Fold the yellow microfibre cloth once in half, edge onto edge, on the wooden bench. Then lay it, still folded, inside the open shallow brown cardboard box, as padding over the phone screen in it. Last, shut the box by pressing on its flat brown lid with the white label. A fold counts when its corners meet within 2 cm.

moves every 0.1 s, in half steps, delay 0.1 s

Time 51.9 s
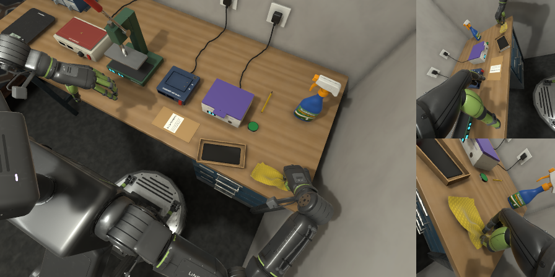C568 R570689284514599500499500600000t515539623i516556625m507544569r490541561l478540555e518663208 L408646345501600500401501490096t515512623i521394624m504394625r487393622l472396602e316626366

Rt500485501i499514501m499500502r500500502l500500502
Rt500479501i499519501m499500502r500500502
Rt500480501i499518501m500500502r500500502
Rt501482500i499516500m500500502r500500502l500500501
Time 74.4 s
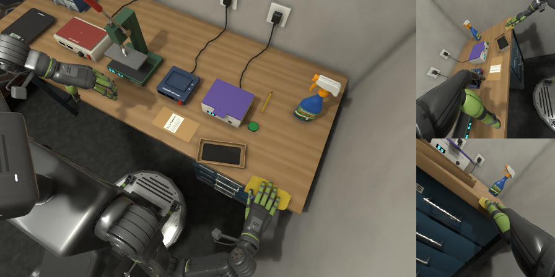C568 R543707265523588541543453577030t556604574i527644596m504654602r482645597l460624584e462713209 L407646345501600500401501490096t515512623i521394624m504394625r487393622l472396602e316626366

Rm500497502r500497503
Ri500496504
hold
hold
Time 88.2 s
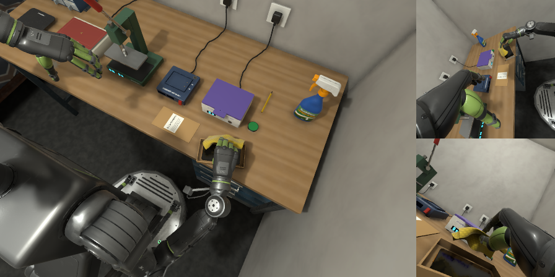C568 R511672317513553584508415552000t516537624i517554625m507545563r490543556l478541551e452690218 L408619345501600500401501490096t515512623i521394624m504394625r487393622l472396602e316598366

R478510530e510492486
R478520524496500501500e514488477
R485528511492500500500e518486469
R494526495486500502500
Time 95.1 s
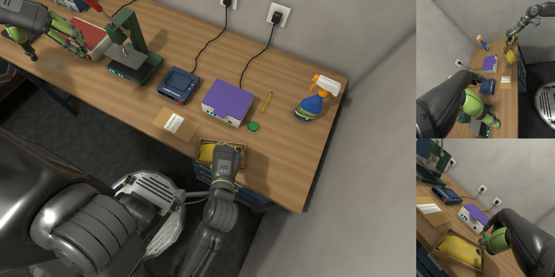C568 R508657301507588548513452587010t515529624i516564625m506543574r490540566l478539559e468656198 L408599345501600500401501490096t515512623i521394624m504394625r487393622l472396602e316578366

Ri499501500
Rt500494502i500508502m500500507r500500502
Rt499480503i500521503m499506526r500497514l501497508
Rt500468501i503533501m498531545r498515543l500503531
Rt500466497i503532497m498555542r497550553l496530547
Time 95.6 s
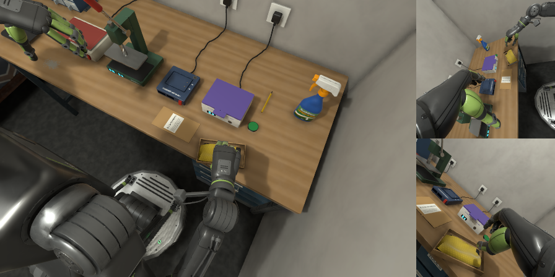C568 R508657301507588548513452587040t514512627i516585628m505549600r490538583l480536570e468656198 L408599345501600500401501490096t515512623i521394624m504394625r487393622l472396602e316578366

Rt501476496i502521496m501551525r497566539l492561536
Ri502509497m499532507r499547515l493561513
Ri503505499m500516501r501522500l495539495
Rm499509500r500510498l500514494
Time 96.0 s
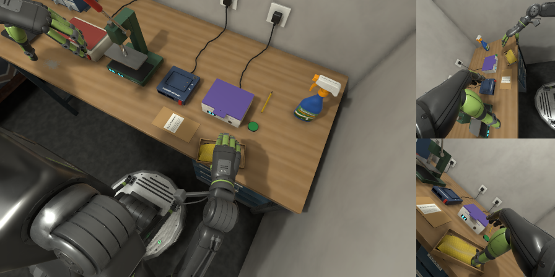C568 R508657301507588548513452587096t515488623i519603625m505601626r487599623l472599605e469656198 L408599345501600500401501490096t515512623i521394624m504394625r487393622l472396602e316578366

hold
Rr500505499l501502499
hold
R502504499496502501500
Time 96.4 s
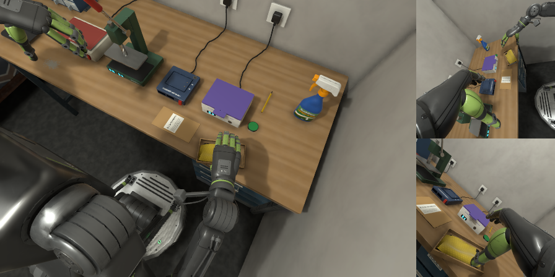C568 R508657301507588548513452587096t515488623i521606624m504606625r488607621l472604602e469656198 L408599345501600500401501490096t515512623i521394624m504394625r487393622l472396602e316578366

R506514498489502504500
R510528497481504506500
R515538493474506510500
R517542493470506511500
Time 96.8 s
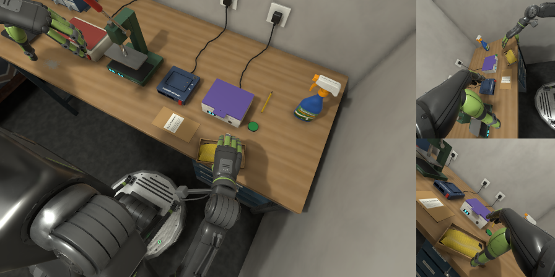C568 R510663300504593535518465592096t515488623i521606624m504607625r488607621l472604602e474655199 L408599345501600500401501490096t515512623i521394624m504394625r487393622l472396602e316578366

R517544493470506511500
R517546493469508509500
R516546491469508509500
R513546494474506510500
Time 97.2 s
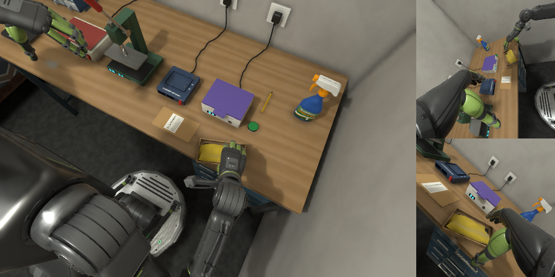C568 R514674297497599513525488596096t515488623i521606624m504607625r488607621l472604602e483653202 L408599345501600500401501490096t515512623i521394624m504394625r487393622l472396602e316578366

R509546495480504508500
R508540498487502504500
R502530499
R500522500
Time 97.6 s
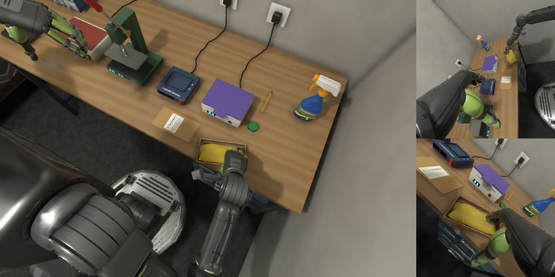C568 R515683296493600502527500596096t515488623i521606624m504607625r488607621l472604602e486653204 L408599345501600500401501490096t515512623i521394624m504394625r487393622l472396602e316578366

R498522499
R498516501
R500508500
hold
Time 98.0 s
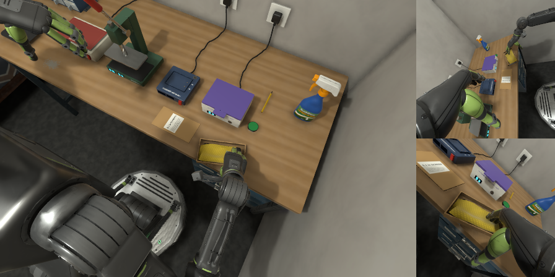C568 R515686296494600502527500596096t515488623i521606624m504607625r488607621l472604602e484654204 L408599345501600500401501490096t515512623i521394624m504394625r487393622l472396602e316578366

R500498500
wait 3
R500496500
hold
hold
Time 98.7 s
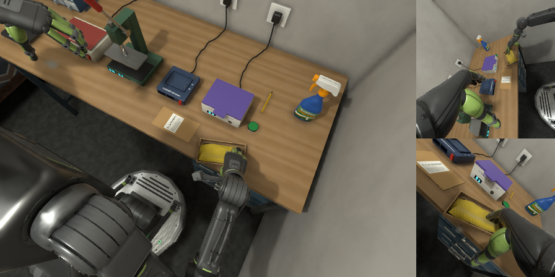C568 R515686296494600502527500596096t515488623i521606624m504607625r488607621l472604602e484654204 L408599345501600500401501490096t515512623i521394624m504394625r487393622l472396602e316578366

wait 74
R498498501500498500500
R496496501500496500500
R495496504500492500500
R495498506500488500500
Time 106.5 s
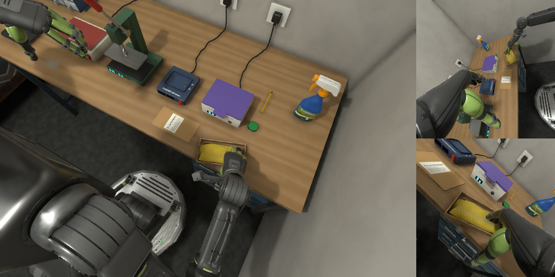C568 R515686296494600502524500597096t515488623i521606624m504607625r488607621l472604602e485653204 L408599345501600500401501490096t515512623i521394624m504394625r487393622l472396602e316578366

R497500505500486500500
R497498505500488500500
hold
R498498501500498500500
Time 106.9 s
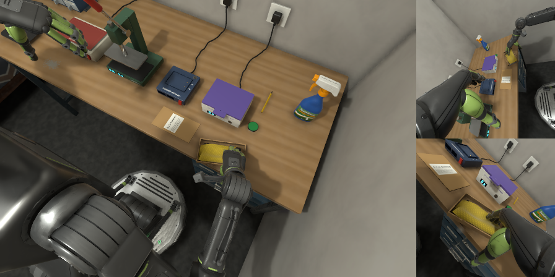C568 R514686297493600501516500599096t515488623i521606624m504607625r488607621l472604602e488652204 L408599345501600500401501490096t515512623i521394624m504394625r487393622l472396602e316578366

hold
hold
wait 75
R501498496500506500500
R502498493500512500500
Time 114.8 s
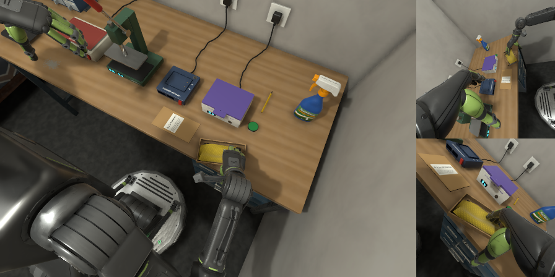C568 R514686297493600501516500599096t515488623i521606624m504607625r488607621l472604602e488652204 L408599345501600500401501490096t515512623i521394624m504394625r487393622l472396602e316578366

R502500493500514500500
R505500494500514500500
R503504495500510500500
R501508496
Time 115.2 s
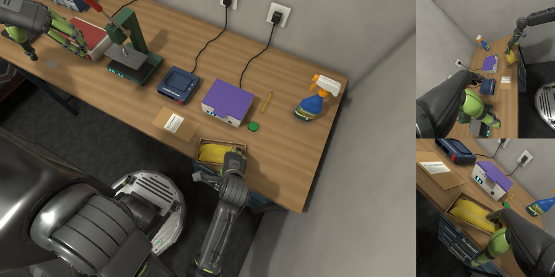C568 R515686296493600502526500596096t515488623i521606624m504607625r488607621l472604602e485653203 L408599345501600500401501490096t515512623i521394624m504394625r487393622l472396602e316578366

hold
hold
hold
hold
hold
hold
Rm500499500
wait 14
Rm499500500
hold
hold
hold
Rm501501500
hold
hold
hold
hold
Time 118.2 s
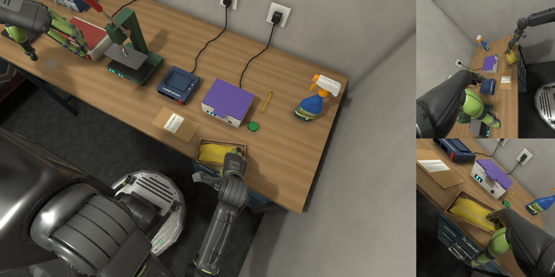C568 R515687295494600502527500596096t515488623i521606624m504606625r488607621l472604602e484654203 L408599345501600500401501490096t515512623i521394624m504394625r487393622l472396602e316578366

hold
hold
Rm500499500
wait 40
R499500502500498500500
R497500503500494500500
R495500504500490500500
R495500506500488500500e508500506
R494500506500488500500
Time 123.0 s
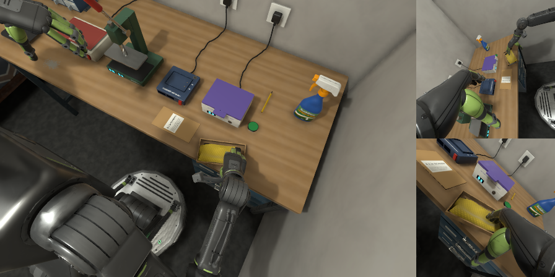C568 R515687296494600502522500598096t515488623i521606624m504606625r488607621l472604602e485653204 L408599345501600500401501490096t515512623i521394624m504394625r487393622l472396602e316578366

R494500506500490500500
R497500503500494500500
hold
hold
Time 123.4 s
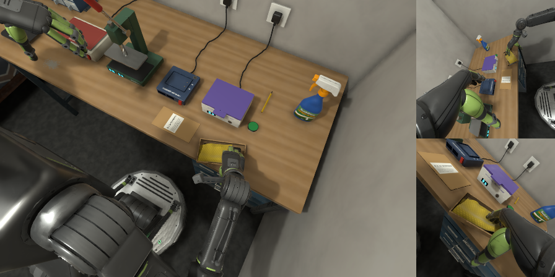C568 R514687297494600502516499599096t515488623i521606624m504606625r488607621l472604602e486653204 L408599345501600500401501490096t515512623i521394624m504394625r487393622l472396602e316578366

hold
Rm500501500
hold
hold
hold
Rm500499500
hold
Rm500499501
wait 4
Rm500499500
hold
hold
R500484500
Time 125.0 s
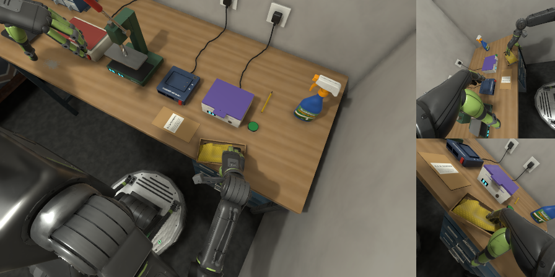C568 R514687297494600502516499599096t515488623i521606624m504607626r488607621l472604602e486653204 L408599345501600500401501490096t515512623i521394624m504394625r487393622l472396602e316578366

R506466498498498499500
R530458495498498494500
R552462492498500492500
R560470490500500492500
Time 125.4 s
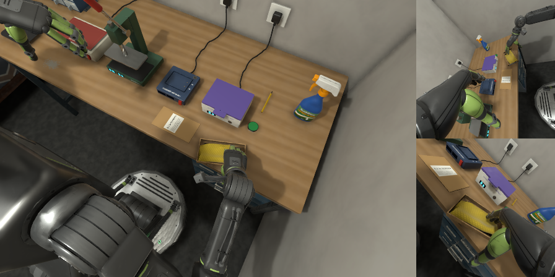C568 R518681296496600501515500599096t515488623i521606624m504606626r488607621l472604602e492650204 L408599345501600500401501490096t515512623i521394624m504394625r487393622l472396602e316578366

R551478490500500492500
R528486496
R508494498
hold
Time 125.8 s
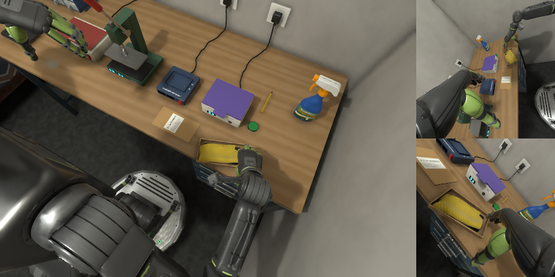C568 R527677295500600500515500599096t515488623i521606624m504606626r488607621l472604602e495647204 L408599345501600500401501490096t515512623i521394624m504394625r487393622l472396602e316578366

hold
R498498501
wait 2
R498500501
hold
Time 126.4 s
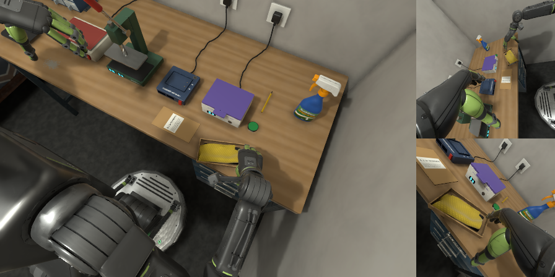C568 R527677295500600500515500599096t515488623i521606624m504606626r488607621l472604602e495647204 L408599345501600500401501490096t515512623i521394624m504394625r487393622l472396602e316578366

hold
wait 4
Rt514509502i501506498m500503499
Rt543534499i502514494m500512497r499507498l499502499
Rt559564483i504528483m500531490r498516493l496506496
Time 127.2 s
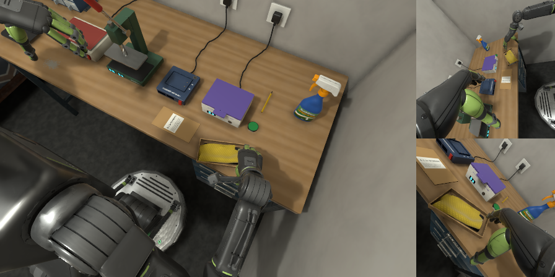C568 R527677295500600500515500599096t531497625i522611622m504609625r488608621l472605602e495648204 L408599345501600500401501490096t515512623i521394624m504394625r487393622l472396602e316578366

Rt544586462i505531476m500541481r496525488l492513490
Rt501588452m500530484r496526484l491513488
Rm500515488l492512487
Rt479527484m500505494r499509492l496507492
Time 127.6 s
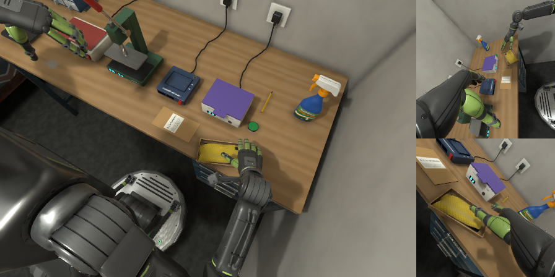C568 R527677295500600500515500599033t568596577i526639602m504649607r483637606l462619590e495648204 L408599345501600500401501490096t515512623i521394624m504394625r487393622l472396602e316578366

Rt491504500i501500500m500497503r500502498
Rt495494509i502490508m501454522r501478513l500494505
Rt491487515i502483513m501404505r504425513l504463519
Rt482482516i502481513m501397459r507400476l513424504
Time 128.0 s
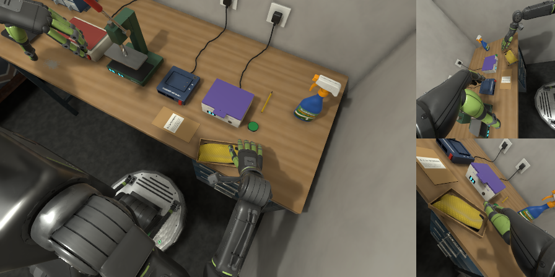C568 R527677295500600500515500599016t556599581i528633608m504626622r484628612l461619589e495648204 L408599345501600500401501490096t515512623i521394624m504394625r487393622l472396602e316578366

Rt480483511i501484509m501435438r506424442l517423467
Rt484489505l510452452
Rt491495501l505487466
Rt497497501i501501499m500501495r500501492l503501487
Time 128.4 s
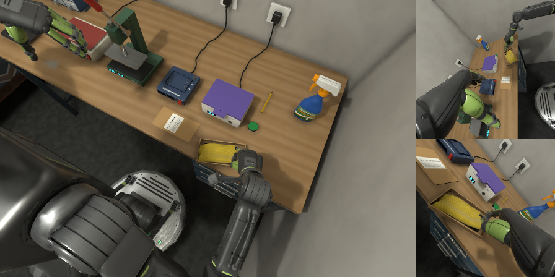C568 R527677295500600500515500599000t535581594i528610623m505539567r490537563l477536562e495648204 L408599345501600500401501490096t515512623i521394624m504394625r487393622l472396602e316578366

R498500501i500500499l501501495
R496514501500506500500i501502498
R496532501500512500500t499499500i500503498
R496540501500514500500t500499500i501504498
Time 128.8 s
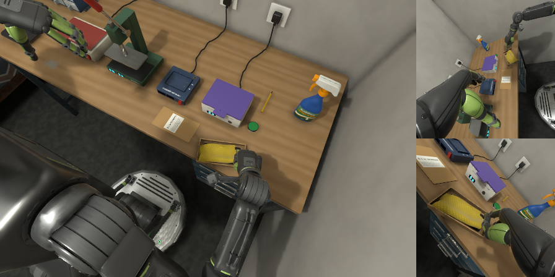C568 R527680295500600500518500598000t533579595i528606624m505540564r490538559l478538554e494648204 L408599345501600500401501490096t515512623i521394624m504394625r487393622l472396602e316578366

R497538503500512500500
R497530503500508500500
R498520501i500504498
R501510502499498498500
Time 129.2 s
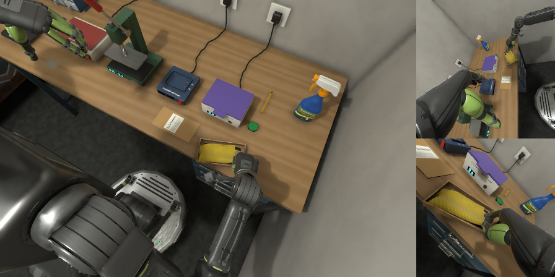C568 R526688295500600500526500597000t533578595i529606624m505540564r490538559l478538554e489652205 L408599345501600500401501490096t515512623i521394624m504394625r487393622l472396602e316578366

R502504506499494498500
R503502510500492500500i501504497
R504502511500488500500i501505497
R504500511500486500500i501505496
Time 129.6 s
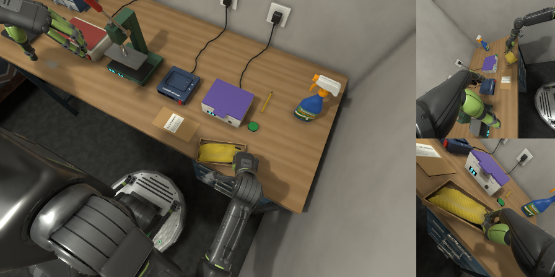C568 R527688297501600500521499598000t533578595i528607624m505540564r490538559l478538554e490652206 L408598345501600500401501490096t515512623i521394624m504394625r487393622l472396602e316578366

R504500513498486501500i501506495
R504500513498486501500i501505495
R504498513500486500500i501503496
R504498513500488500500i500499501
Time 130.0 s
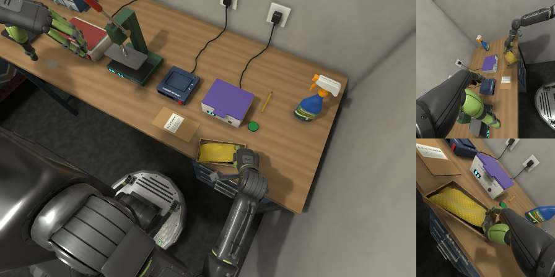C568 R528689299500600500510500599000t533578595i529613619m505540564r490538559l478538554e495650208 L408599345501600500401501490096t515512623i521394624m504394625r487393622l472396602e316578366

R504498511500488500500i499497502
R500498508i499496503
Ri500498502
hold
